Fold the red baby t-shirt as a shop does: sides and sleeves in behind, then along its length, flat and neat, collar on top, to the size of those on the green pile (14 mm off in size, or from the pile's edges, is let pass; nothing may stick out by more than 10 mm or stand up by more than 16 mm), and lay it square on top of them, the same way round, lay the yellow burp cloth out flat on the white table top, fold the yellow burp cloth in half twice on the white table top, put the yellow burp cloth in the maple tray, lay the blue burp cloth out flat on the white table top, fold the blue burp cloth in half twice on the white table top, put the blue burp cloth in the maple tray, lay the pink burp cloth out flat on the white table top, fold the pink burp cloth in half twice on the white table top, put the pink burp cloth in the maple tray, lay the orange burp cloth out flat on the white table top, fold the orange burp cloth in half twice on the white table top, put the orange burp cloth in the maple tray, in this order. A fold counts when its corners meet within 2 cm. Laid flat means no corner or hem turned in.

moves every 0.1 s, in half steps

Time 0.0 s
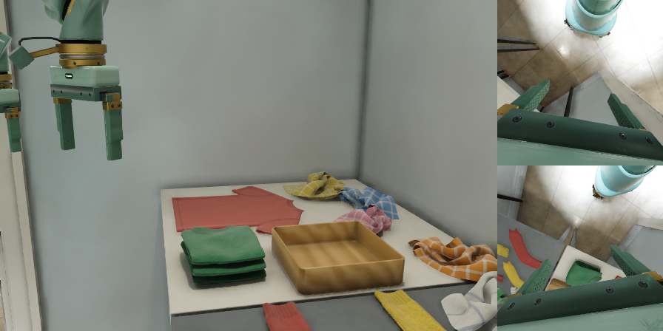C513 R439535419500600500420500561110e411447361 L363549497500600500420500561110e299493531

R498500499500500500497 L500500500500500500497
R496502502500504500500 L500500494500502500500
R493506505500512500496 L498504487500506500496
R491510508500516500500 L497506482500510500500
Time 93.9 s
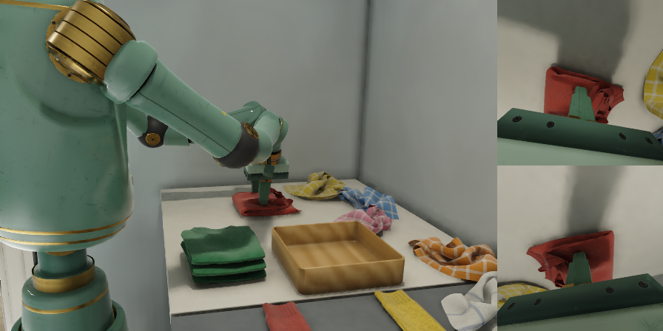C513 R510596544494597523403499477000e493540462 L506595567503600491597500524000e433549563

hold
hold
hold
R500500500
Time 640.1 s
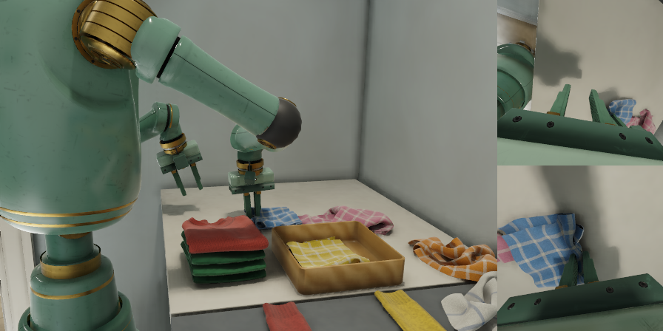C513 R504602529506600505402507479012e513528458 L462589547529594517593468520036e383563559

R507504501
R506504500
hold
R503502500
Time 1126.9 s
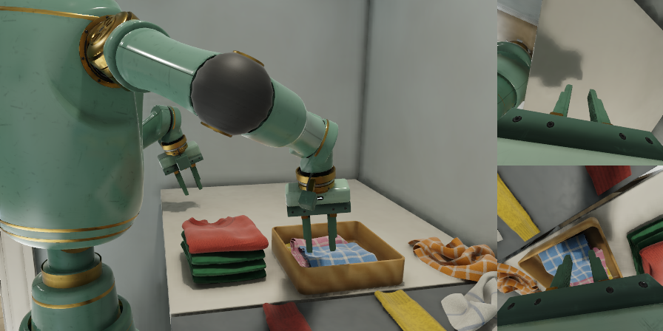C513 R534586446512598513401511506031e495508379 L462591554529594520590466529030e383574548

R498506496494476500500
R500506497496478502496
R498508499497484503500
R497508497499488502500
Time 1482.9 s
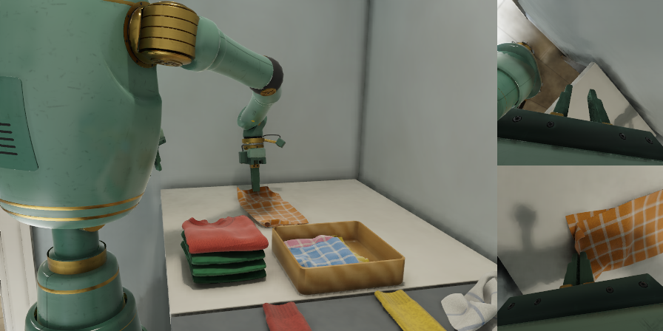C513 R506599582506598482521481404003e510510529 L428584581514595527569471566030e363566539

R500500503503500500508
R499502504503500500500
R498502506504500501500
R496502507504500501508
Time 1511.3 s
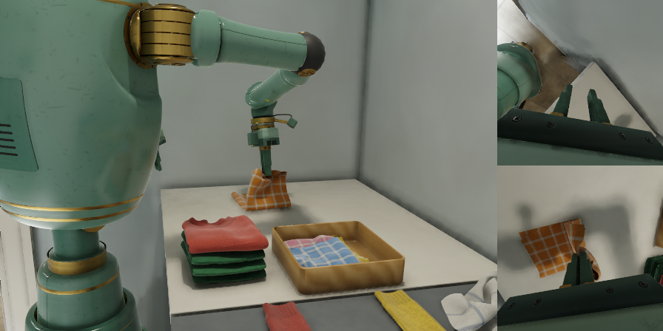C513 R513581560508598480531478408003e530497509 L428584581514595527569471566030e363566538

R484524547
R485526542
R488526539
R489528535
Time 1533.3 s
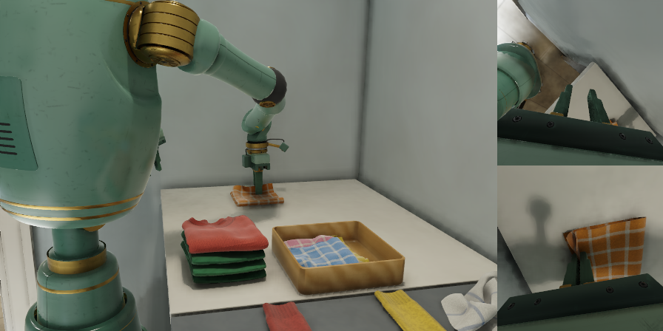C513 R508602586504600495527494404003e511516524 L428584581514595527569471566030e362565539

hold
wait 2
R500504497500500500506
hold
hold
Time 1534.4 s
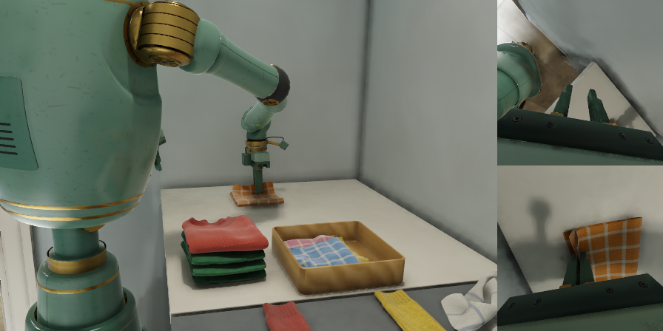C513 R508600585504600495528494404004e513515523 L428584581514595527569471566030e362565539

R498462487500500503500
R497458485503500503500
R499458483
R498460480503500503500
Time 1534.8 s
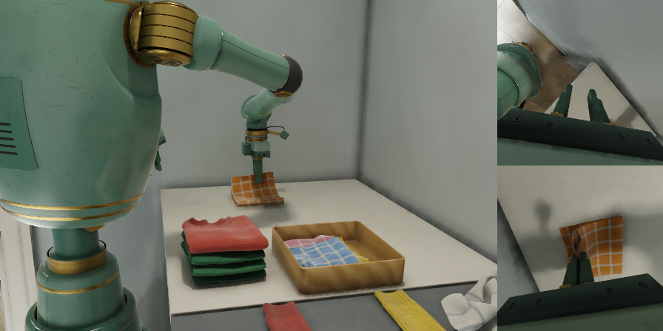C513 R508592582503600497528496404004e520509519 L428584581514595527569471566030e362565539

R498462480503500503500
R499468483503500503500
R499476486502500501500
R499486492
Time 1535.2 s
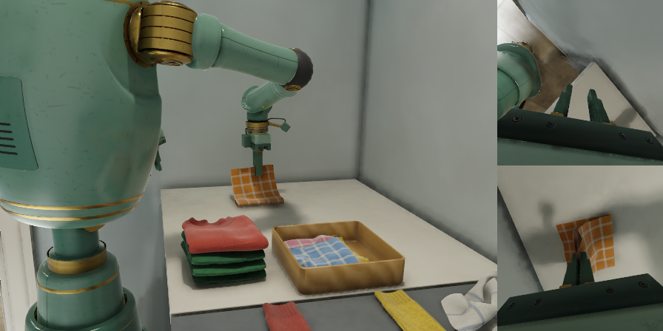C513 R508585579502600500528499404004e525505514 L428584581514595527569471566030e362565539

hold
hold
hold
hold
R502508504
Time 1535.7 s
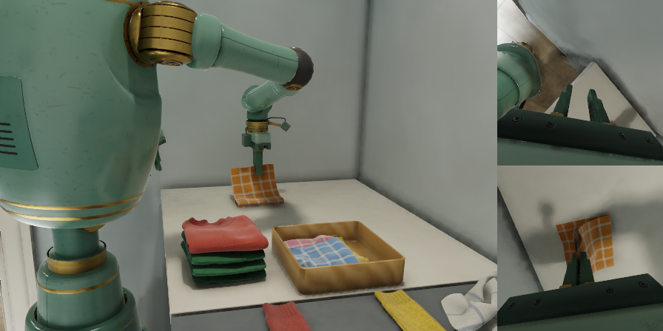C513 R508585579502600500528499404004e526505513 L428584581514595527569471566030e362565539

R504520511
R504526514
R504530514
R504532514500500497500
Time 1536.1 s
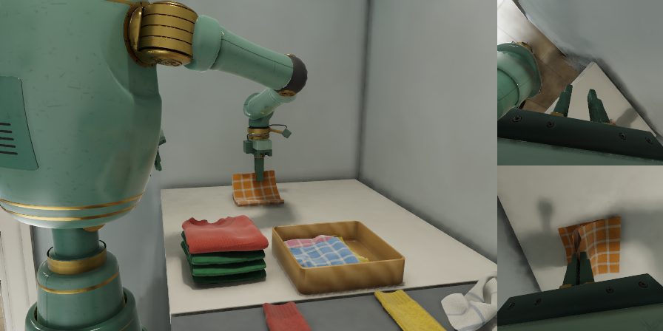C513 R509591582502600499528499404004e523509516 L428584581514595527569471566030e362565539

R502534513
R501536511498500499500
R501534508
R500528506
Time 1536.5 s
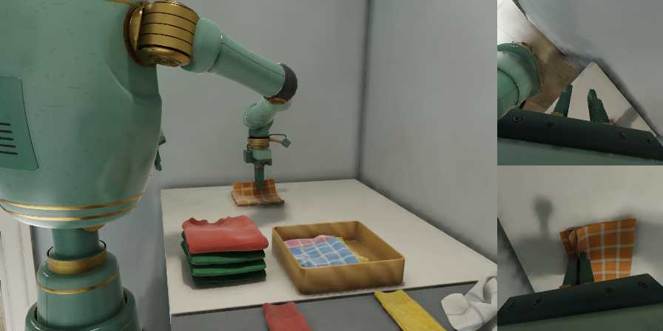C513 R509598584502600498528497404004e517514520 L428584581514595527569471566030e362565539

R500524503
R500514500
hold
hold
R501498498498500499500
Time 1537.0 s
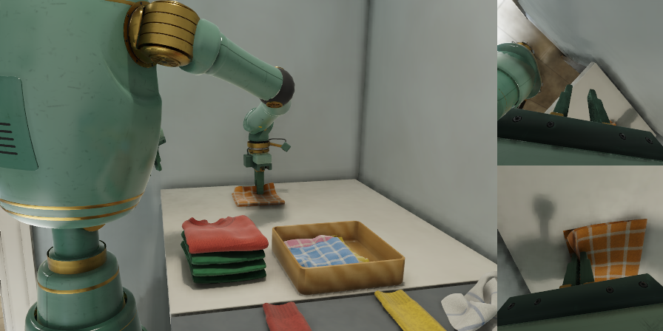C513 R509601584503600498528497404004e516516520 L428584581514595527569471566030e362565539

R500498500498500499515
R499498502500500500505
R496496502500500500497
R495496503
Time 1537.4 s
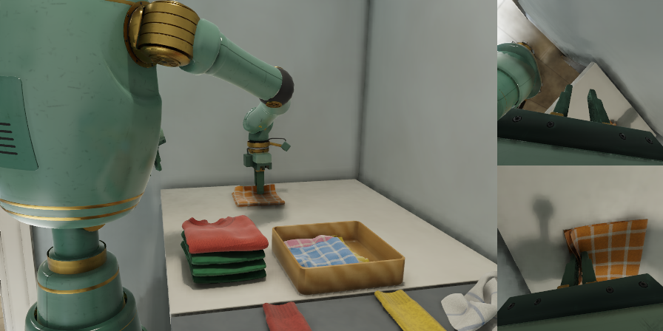C513 R509601585503600498528497404015e515516521 L428584581514595527569471566030e362565539

R496496505497500500510
R495496506
R495498509498500499509
R498498509498500499500
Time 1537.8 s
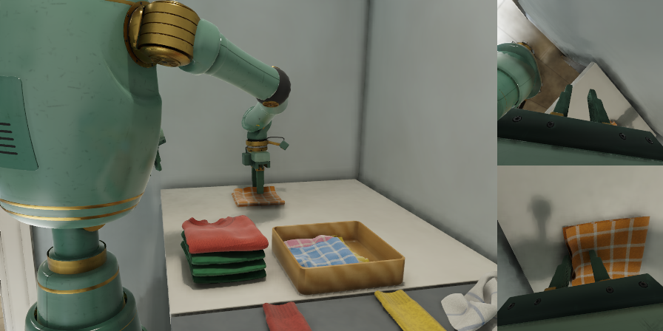C513 R508601586503600496527495404034e513516523 L428584581514595527569471566030e362565539

R497500510497500500506
R498502509496500499500
R498502506
R497500503
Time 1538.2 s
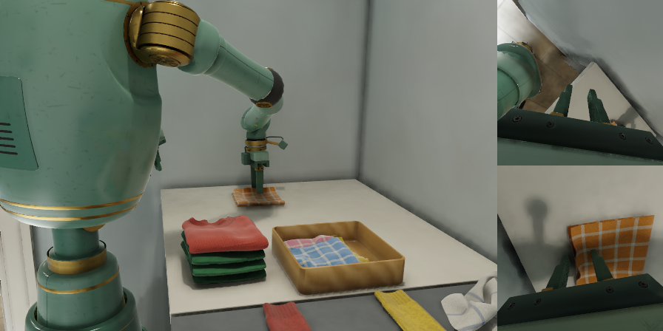C513 R508601588504600493527493404040e510516526 L428584581514595527569471566030e362565539

hold
hold
hold
R501502498497500500500
R501506498494500498500
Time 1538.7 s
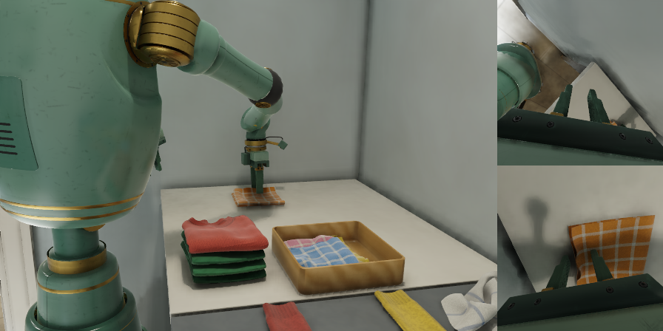C513 R508601588504600493527492404040e509517526 L428584581514595527569471566030e362565539

R500508497493500496500
R500508497491500498500
R501508498491500498500
R501510498494500498500
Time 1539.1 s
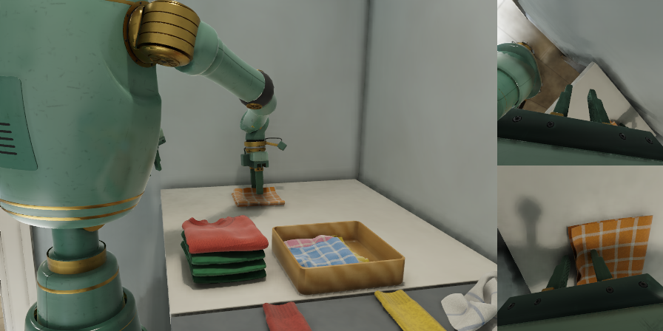C513 R508602588505599487527486405040e503518530 L428584580514595527569471566030e362565539

R501508498
hold
R501506498
R501504498497500497500
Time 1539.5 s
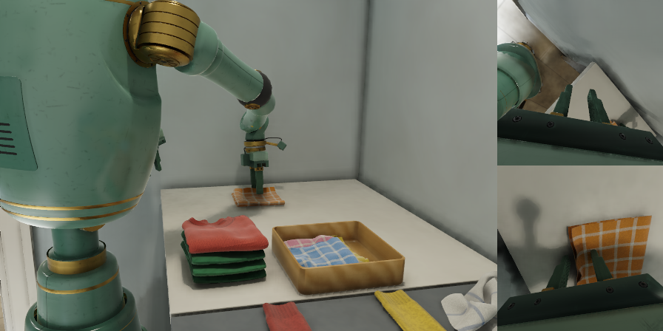C513 R508602588505599486527485405040e503518530 L428584580514595527569471566030e362565539

hold
R501504498
hold
R501504498500500500496
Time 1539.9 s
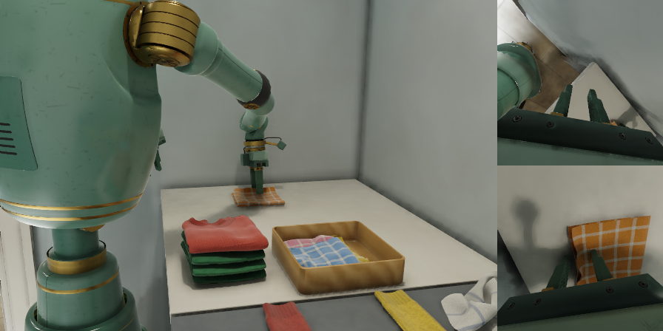C513 R508602588506599485528484405040e502518530 L428584580514595527569471566030e362565539

R501504496
R502502494498500499496
R504502493
R502502491500500500496
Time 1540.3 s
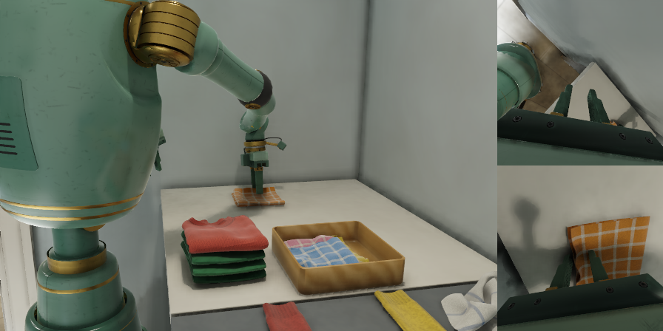C513 R508602587506599485528484405028e503518530 L428584581514595527569471566030e362565539

R502504491
R501502493498500499496
R502502491
R504504493500500500496
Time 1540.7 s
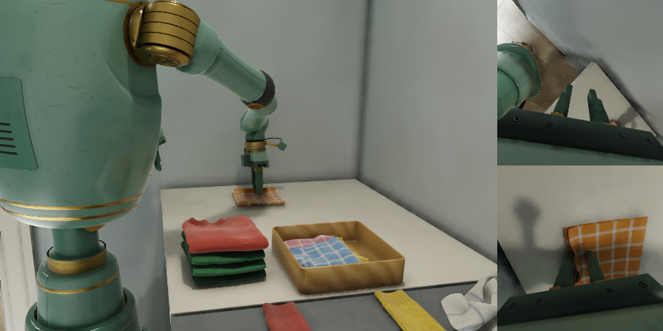C513 R508602586506599485528484405020e505518529 L428584581514595527569471566030e362565539

R502504491
R502502491498500499496
R502502491
R504502493498500499496
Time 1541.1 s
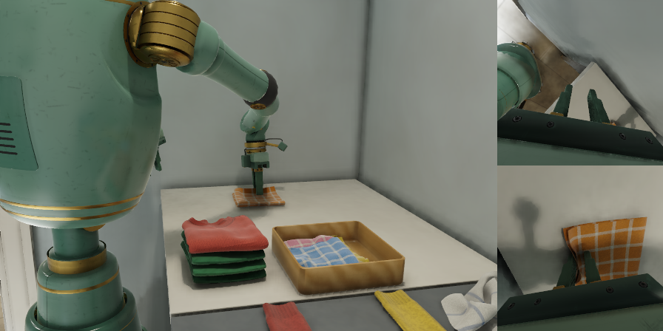C513 R508603585506599485527484405013e506518528 L428584581514595527569471566030e362565539

R504504493
R504502493500500500497
R502504491
R502504494500500500497
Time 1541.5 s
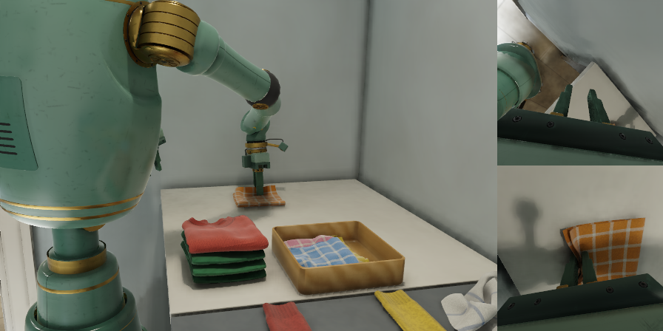C513 R509603584506599485527484405009e508518527 L428584581514595527569471566030e362565539

hold
R501504498500500500497
hold
hold
R500504497500500500506
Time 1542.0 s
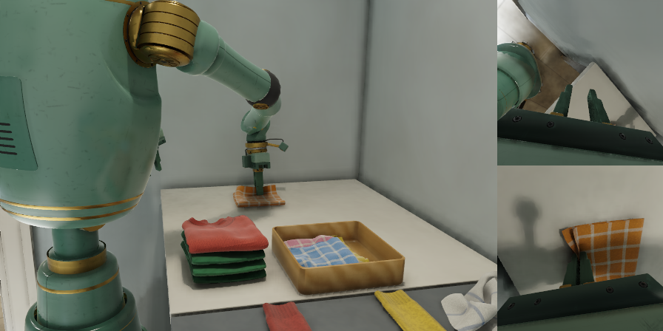C513 R509602584506599485528484405003e508518526 L428584581514595527569471566030e362565539

hold
hold
hold
hold
R501494496503502500500
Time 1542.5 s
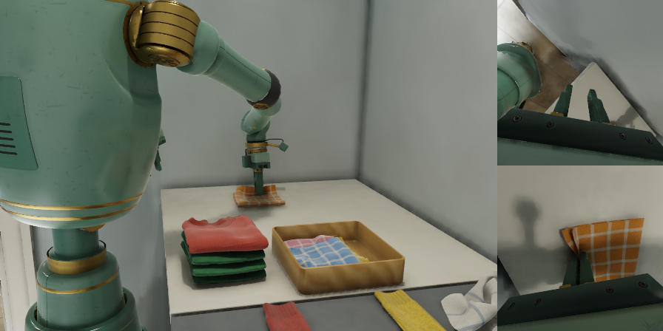C513 R509602584506599485527484405004e508518526 L428584581514595527569471566030e362565539

R501482493506502502500
R501472490507500504500
R498466487507500504500
R498466487509500502500
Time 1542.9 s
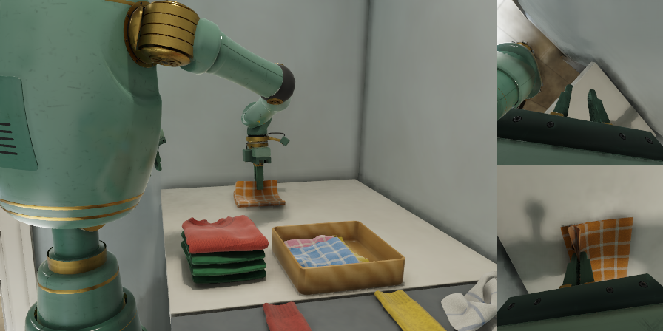C513 R509596581505600492527491404004e516514521 L428584581514595527569471566030e362565539

R499468489507500504500
R498472490505500504500
R496476492504500501500
R497486495
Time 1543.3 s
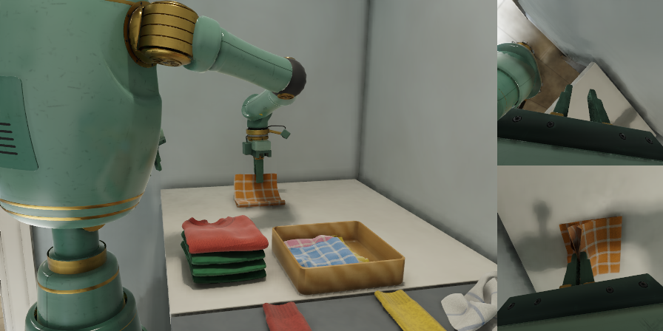C513 R508591579504600496527495404004e522510516 L428584581514595527569471566030e362565539

hold
hold
hold
hold
R502508501499502502500
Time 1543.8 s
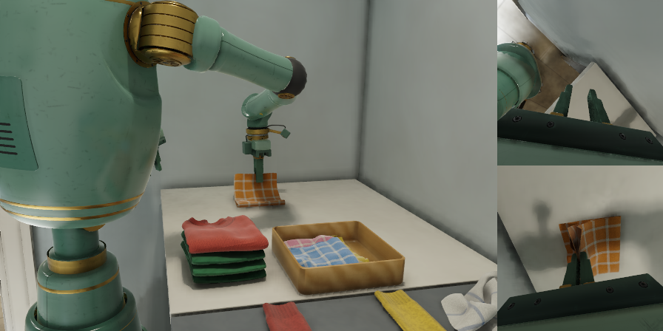C513 R508591579503600496527495404004e522510516 L428584581514595527569471566030e362565539

R505518504497504500500
R503524505497504497500
R505528507497504497500
R505528507
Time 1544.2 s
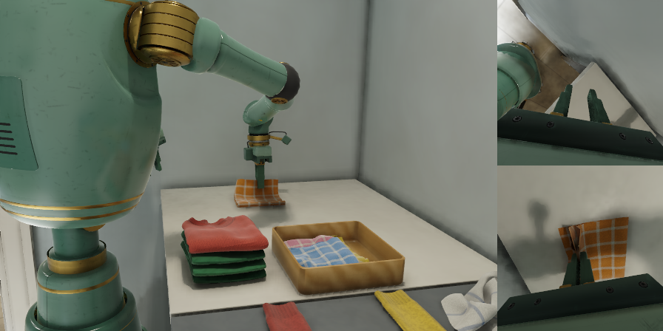C513 R510597581504600493524492403004e519513518 L428584581514595527569471566030e362565539

R504528508
R502524507
R500518506
R500512503
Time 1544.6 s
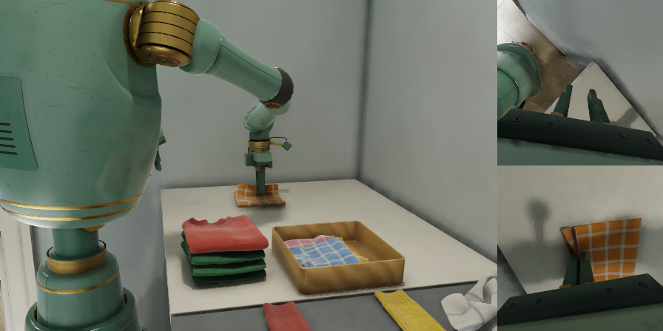C513 R510601582504600493524492403004e515516520 L428584581514595527569471566030e362565539

hold
hold
hold
R500496500500500500514
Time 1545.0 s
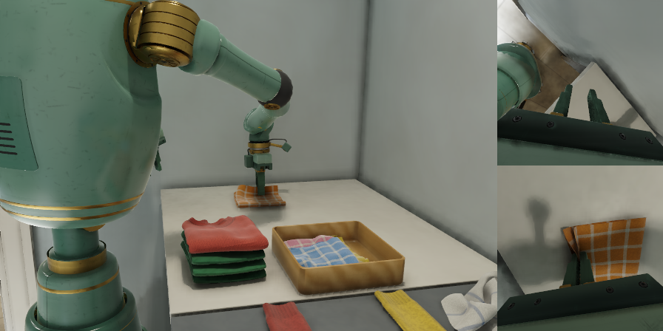C513 R510602582504600493524492403004e515517521 L428584581514595527569471566030e362565539

R500496503502500501511
R498496506
R498496506503500500508
R496496507503502500500
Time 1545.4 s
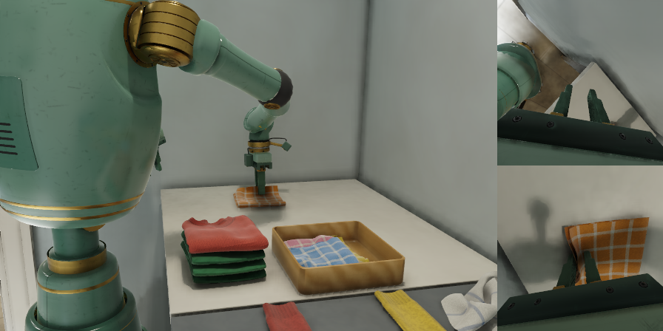C513 R510601584503600494524494403023e515517521 L428584581514595527569471566030e362565539

R498496509503502500500
R499496510504500501500
R501494511504500501500
R501496511504500501500
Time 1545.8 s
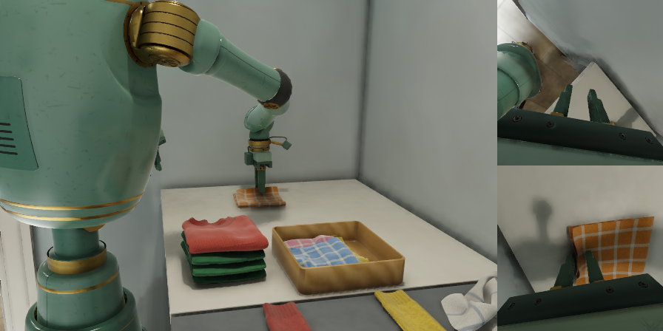C513 R510600586503600497523497403023e514517521 L428584581514595527569471566030e362565539

R500496516506500502496
R500498518506500502500
R502500520504502501500
R500500518506502500500
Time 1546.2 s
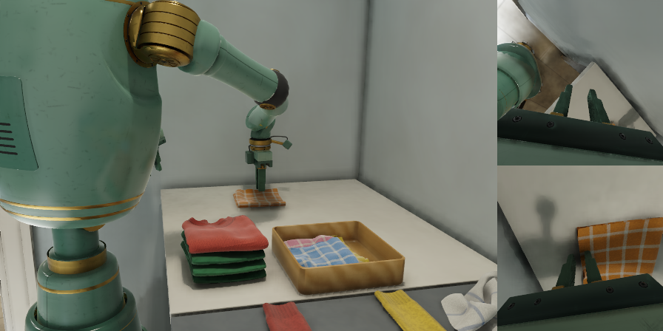C513 R510600590501600501523500403019e513517523 L428584581514595527569471566030e362565539

R500496516506502500500
R502488510504502501500
R502480507
R502476504503500500500
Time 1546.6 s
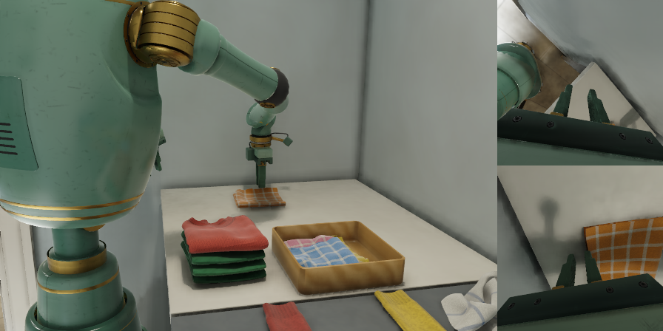C513 R510598592501600503522503402019e513516523 L428584581514595527569471566030e362565539

R500478500503500500505
R501486493500500500500
R502492488497500500508e511488496
R501494483
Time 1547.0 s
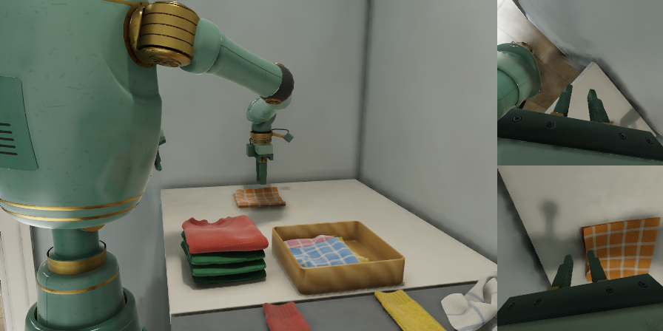C513 R511595591501600504522503402029e516514522 L428584581514595527569471566030e363566539

R501496477497500500500
R504496474
R502498473497500500508
R502500473
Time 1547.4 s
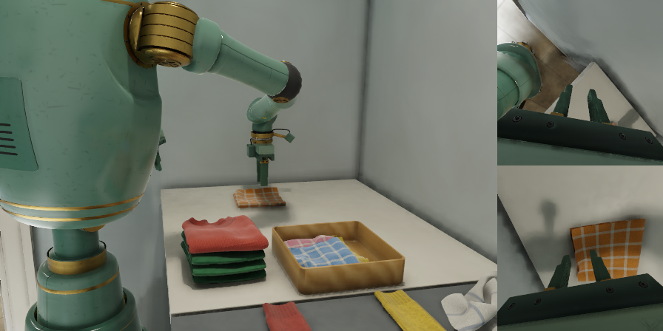C513 R511594585501600502522502402037e520513518 L428584581514595527569471566030e363566539

R502500476497500500500
hold
R501500496
hold
hold
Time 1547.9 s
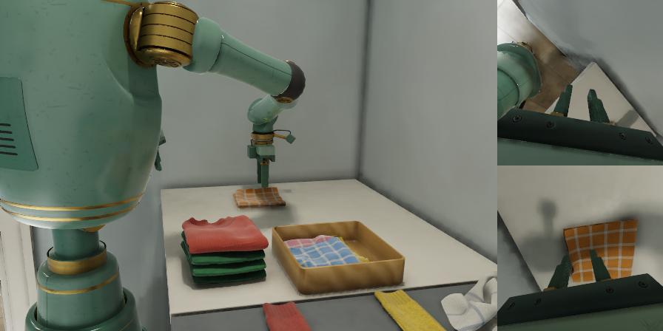C513 R512594583501600501522501402037e521512516 L428584581514595527569471566030e363566539

R498496499500506500500
R497494497501514498505
R494494498501518498500
R494496498500518500500
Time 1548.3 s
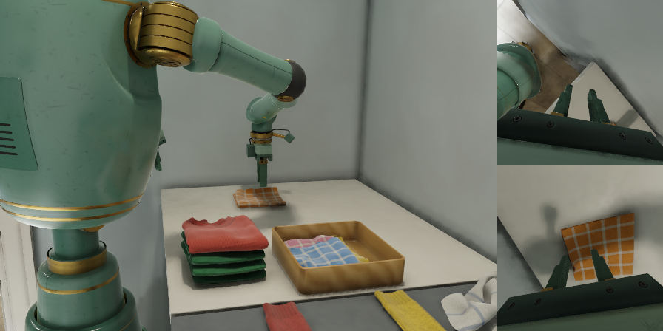C513 R511593582502600501513501401042e522512515 L428584581514595527569471566030e363566539

R494496498500520500500
R494494498500522500508
R493494496500522500500
R493496496500524500504
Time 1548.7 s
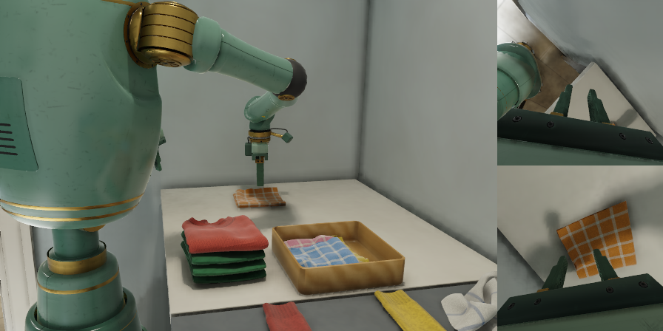C513 R509592582502600501494501400054e522511515 L428584581514595527569471566030e363566539

R493498496500526500500
R491496498500526500504
R491496498500528500500
R493498496500530500505
